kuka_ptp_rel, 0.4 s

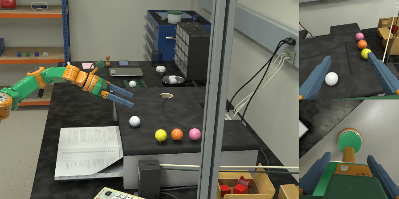R joints 139 -3 -73 68 -45 115 -90, 227 28 179, 0 0 -100, 0 -100 0, 80. L joints 70 110 -49 115 -125 63 54, 373 519 142, 70 58 -41, 64 -77 0, 80. Torso joints 711. Camera 1220 -533 702, -54 75 -38, 80 60 3

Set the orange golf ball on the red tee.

R: PTP_REL {A1 -0.06, A2 -0.05, A3 -0.05, A4 -0.11, A5 -0.07, A6 0.02, A7 -0.11}
L: PTP_REL {A1 3.72, A2 10.74, A3 -2.81, A4 4.03, A5 8.60, A6 -5.14, A7 -5.32}
